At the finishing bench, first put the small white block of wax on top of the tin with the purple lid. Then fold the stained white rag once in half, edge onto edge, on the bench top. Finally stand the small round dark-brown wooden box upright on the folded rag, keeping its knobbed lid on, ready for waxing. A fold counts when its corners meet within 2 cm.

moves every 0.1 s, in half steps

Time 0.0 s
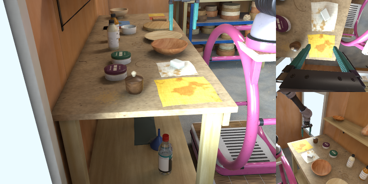C529 R537569503500600500600500505080e608438513

R502498502
R501504512496496500500
R499516528492490498500
R496528546486484495500
R495538560480476491500
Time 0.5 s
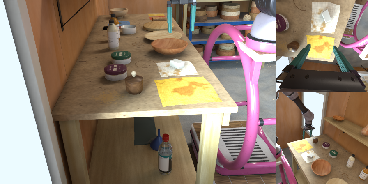C529 R537572508502600495599498511080e604439514

R495548572471468489500
R498556582467462487500
R498562582465458488500
R500564576465458488500e396562595
R501566566467462487500e409568610
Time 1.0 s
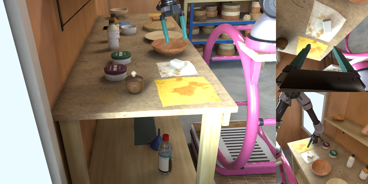C529 R536589529521592468588496547080e580450531

R505564558471466489500e427572613
R506560544478472493500e449568606
R507556532484480495500e466564598
R505548520490488496500e478552579
R505540512e487540559
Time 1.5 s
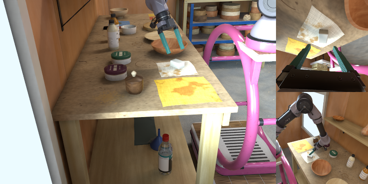C529 R537604538534585459577500563080e567467558

R504526506e494524534
hold
R502500502
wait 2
R502498500
hold
R504496500
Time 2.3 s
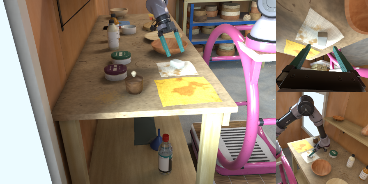C529 R537607539534585459578500563080e566470562

hold
hold
hold
R502518500500500500493e493518520
R504540498500502500484e490534537
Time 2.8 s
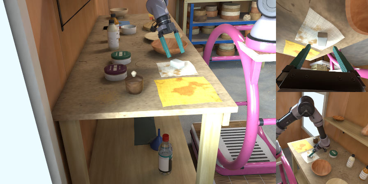C529 R537609539534585459578500563079e566470563

R508550496e488540543
R512546489500502502492e488538537
R511538487e489530525
R511528487500500500500
R508514494
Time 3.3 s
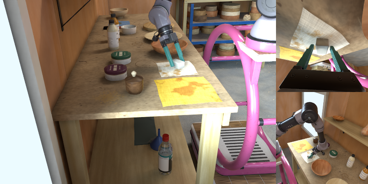C529 R539619536533585459578500562058e563479571

hold
hold
R502498500500500502476
R502498500
hold
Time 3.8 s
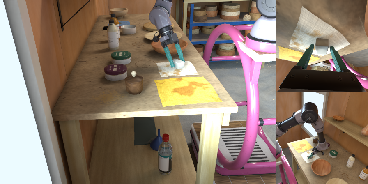C529 R540620536533585459578500562058e563479571

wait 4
R502498502500500500493
hold
hold
R500498500
R500494500
R496478498
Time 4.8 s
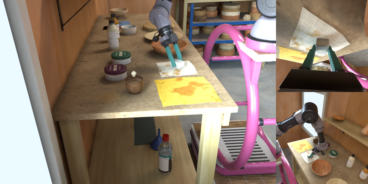C529 R539619536533585459578500562039e563479571

R488458495500504500500
R473442489498524500500
R457432484498546500500
R445436481500560500500
R433448475500564500500
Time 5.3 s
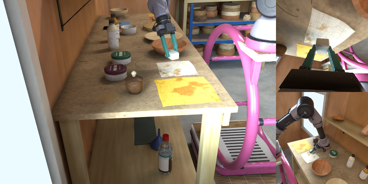C529 R532607533523585452590500544039e571470568

R427464473498566500500
R423476474498568500500
R423488474500568500500
R423494476500568502500
R423498478500568502500
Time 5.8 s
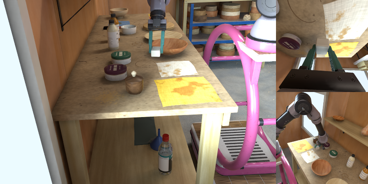C529 R510600526489585448598500479039e572466564

R423498480500568502500
R423498478500568500500
R423498480500568500500
R421498478500568502500
R419498480500566502500
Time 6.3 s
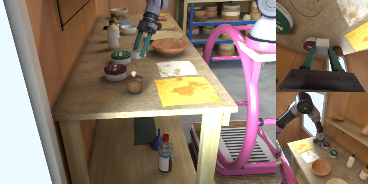C529 R489600520461585464568499427039e568467559

R419498480502564502500
R423500480502558500500
R433506479500540500500e456522464
R443510481500522502500e460524468
R455512488e467522472
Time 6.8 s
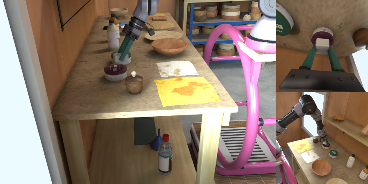C529 R470602515450585483531500405039e557471550

R465508488e473516469
R482506495e483510481
Re494504492
hold
hold
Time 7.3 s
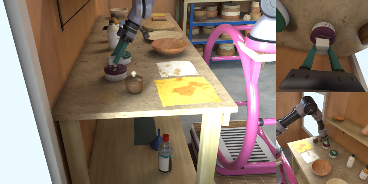C529 R466604513449585484531500405039e554473546

R502510498
R502520498e487528531
R502522500e488530535
R502516500500500500517e491524524
Re495514512
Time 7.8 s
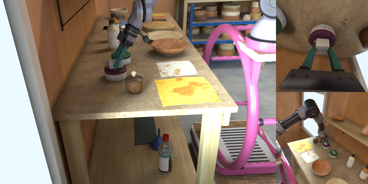C529 R465608513450585484531500405039e552479552

hold
hold
hold
hold
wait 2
R510480504
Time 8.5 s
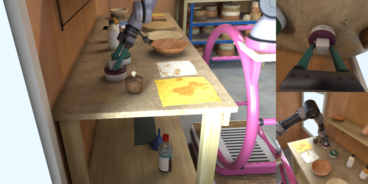C529 R465609513450585484531500405056e552479553

R518460507
R537448514
R555452525500502496500
R578474540502504490500
R594498548503508482491
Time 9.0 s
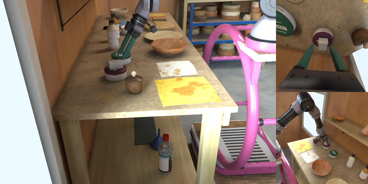C529 R476599518452586485530500405056e562465546

R605514557505510476500
R605510555505510474483
R609514561507512472500
R609516559507512472474
R609516557507510470500
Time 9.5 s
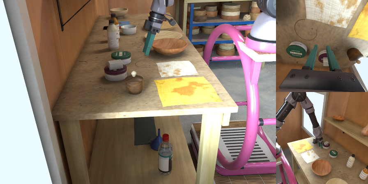C529 R500602531469595491521498402031e566457522

R607518559507510470500
R599524554507510472500
R590530550507510476500
R580534542507508480500
R568536535505506484500
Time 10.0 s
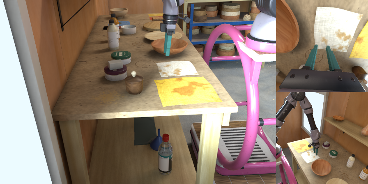C529 R526608544491600498512499401030e564459516

R553538530503504486500
R541536524502504492500
R531530517500502496500
R525522513
R512512507
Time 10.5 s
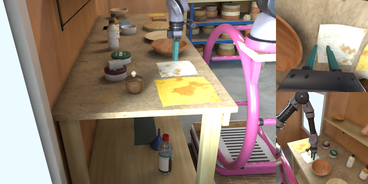C529 R538618550500600500509500400030e558463523

hold
hold
R502498500
R502500500
R502510502
R500516504
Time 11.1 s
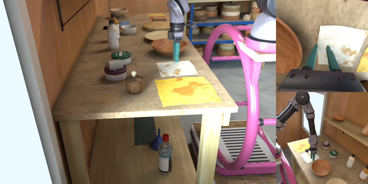C529 R538620550500600500509500400030e557464524

R500508502
R500496500
R502496500
R502502502
R502504502
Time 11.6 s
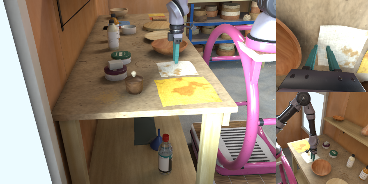C529 R538621550500600500509500400030e557465525

R502502502
hold
hold
hold
R502500500
R500502500
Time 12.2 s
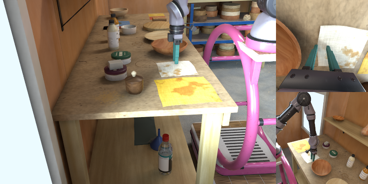C529 R538622551500600500509500400030e556466526

hold
R500500500
hold
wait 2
R502500500500500500490
R502502500500500500490
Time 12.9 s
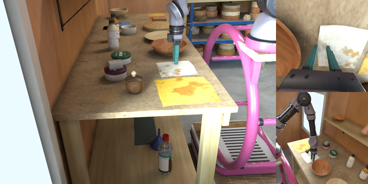C529 R538622550500600500509500400030e556466526

R502502500500500500490
hold
R502502500500500500497
hold
R502502500500500500492
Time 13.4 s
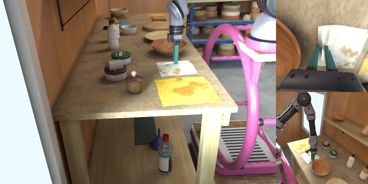C529 R538622550500600500509500400010e556466525

hold
R502502502500500500497
hold
R502502500500500500495
hold
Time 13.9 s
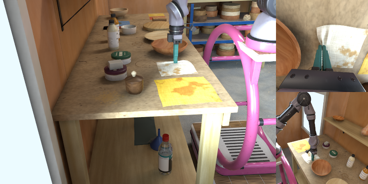C529 R537622550500600500509500400002e556466525

hold
hold
R504484492
R505466480
R507458470514500501500
R506462464528500503500
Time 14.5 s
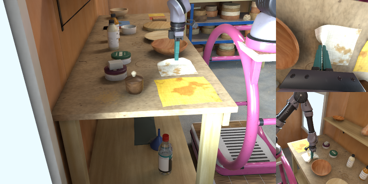C529 R538617547500600504509504400002e559462517

R506470460534500502500e525496353
R506476462532500503500e527508351
R504482460532500505500e529526341
R506488456534500504500e536544324
R506492454536500502500e545564314
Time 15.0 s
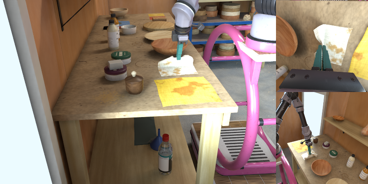C529 R539611535497594535508535407002e567465477

R506500452536500502500e559590303
R506508452538500504500e575620298
R506516454540500506500
R504520460538500504500
R505526468532500505500
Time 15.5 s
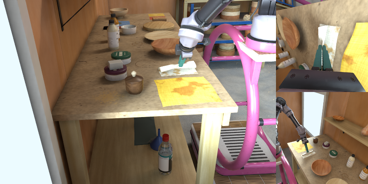C529 R540615523495576564506565424002e586497429

R503526478524498503500
R503516488
R502504498504500500500
hold
R502498502
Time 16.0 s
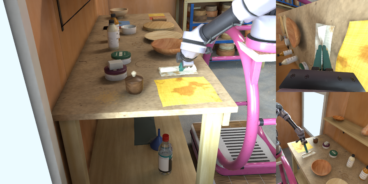C529 R540618521494570571506571430002e595513418

hold
hold
hold
R502498504
hold
hold
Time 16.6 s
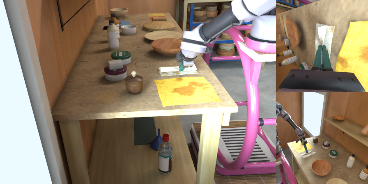C529 R540618521494570571506571430002e595513418

hold
hold
hold
R500498502500500500520
hold
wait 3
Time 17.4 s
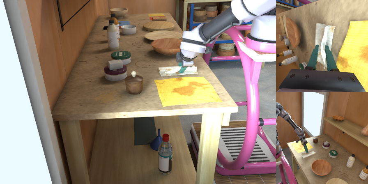C529 R540618521494570571506571430022e594513418

hold
R504494494
R505486480
R506476464
R506462452
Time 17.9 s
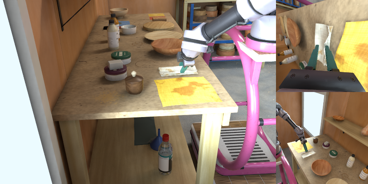C529 R541616517494570571506571430022e600512417

R506460456
R505476476
R502492496
hold
hold
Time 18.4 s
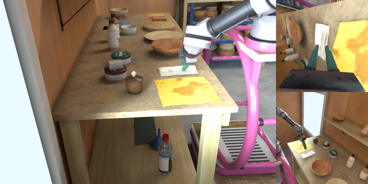C529 R541611511494570571506571430022e607510416

R502478494
R497460480498502504500
R480454461493506516500
R461462444487512531519
R441478431484516547500
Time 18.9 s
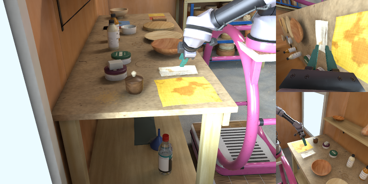C529 R537603503489573568495568427022e614506416

R428492425481520557539
R426500425479522561500e541560476
R426500425477522561540e541572474
R426502425477522563500
R429500429477520561500
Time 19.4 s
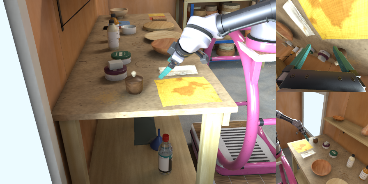C529 R517603483463571559450539422079e624522410

R433500435481518555500
R437500441482516549500
R442506455486514541500
R448508468487510533500
R457514490493506520500
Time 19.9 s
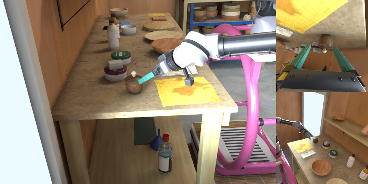C529 R501604469444560557431503428079e628547407

R470514505
R484510511
hold
hold
hold
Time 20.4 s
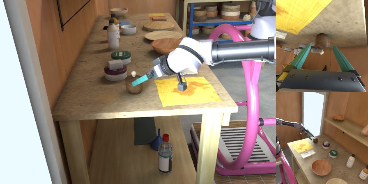C529 R497607470442559557430500429079e625551408

R494510508
R487522515
R477530525
R473530529
R475528529e462516506
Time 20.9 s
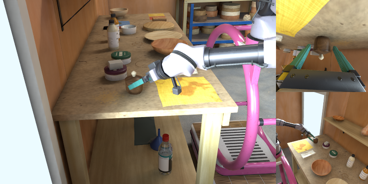C529 R492613474442559557430500429079e619553408

R479522525e468514505
R483518521e472508505
R485512517e476504503
R492506510e486502503
Re494500500
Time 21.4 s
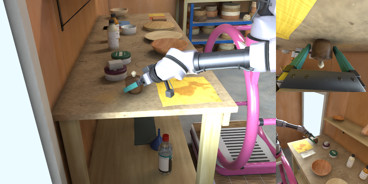C529 R488618479442559557430500429079e612555409

hold
R502496502500500500483
hold
hold
hold
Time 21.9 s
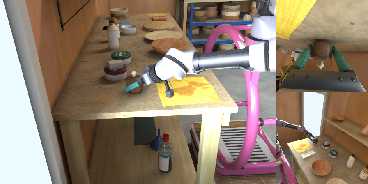C529 R487618479442559557430500429069e612555409

hold
hold
hold
R502496500498500500490
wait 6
R506482506
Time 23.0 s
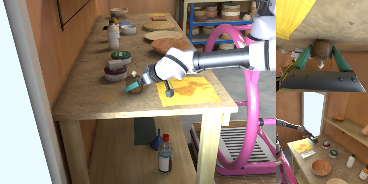C529 R488618479442559557430500429069e612554409

R513468513
R527460527500504500500
R542462542502508500500
R557472557500512500500
R567484569500514500500e520486497
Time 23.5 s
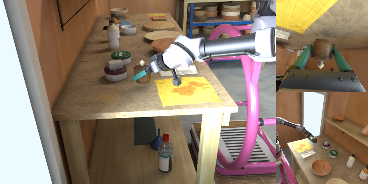C529 R497610488446559560426500433069e615546408

R574494575500516500500
R578498577500518500500
R578498579500520500500
R578496579502520500500
R576496575500518500500
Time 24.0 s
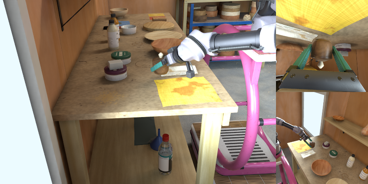C529 R515610506455559567417500444069e619544408

R571498571500516500500
R565498565500516500500e494492500
R557500557500514500500e492496500
R548502548500510500500
R542506542500508500500
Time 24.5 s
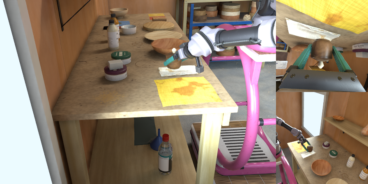C529 R532610522464559572410500456069e617540408

R536508534
R525506525
R515504515
hold
hold
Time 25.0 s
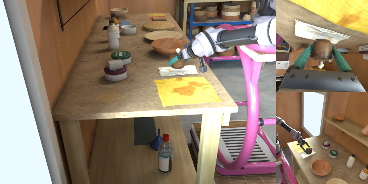C529 R536612526465559573410500457069e614538409

hold
R502510502
R502522502
R502522502
R502516500500500500511
R502508500
